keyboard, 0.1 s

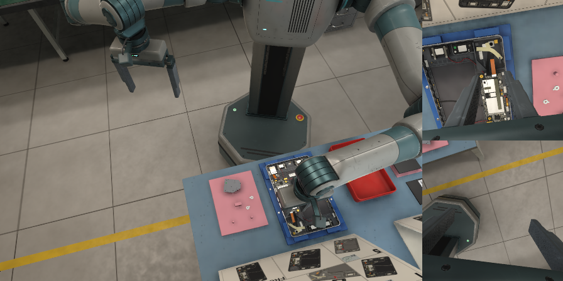R -207 603 528, 0 100 0, -98 0 20, 128. L 192 828 233, 1 100 0, -97 1 -23, 40. Base. Camera 882, -6 86 50, 100 7 0

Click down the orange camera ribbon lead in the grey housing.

-
